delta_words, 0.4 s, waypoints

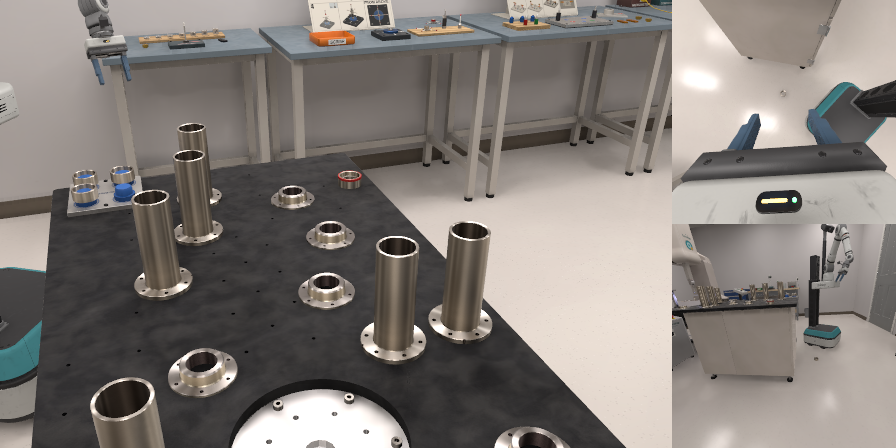R -666 478 1856, 26 88 -39, -83 -1 -56, 69. Base. Camera 1420, 0 46 89, 100 1 0

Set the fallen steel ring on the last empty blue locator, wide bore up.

R right 1 down 101 away 1 tipaway 0 B502500500
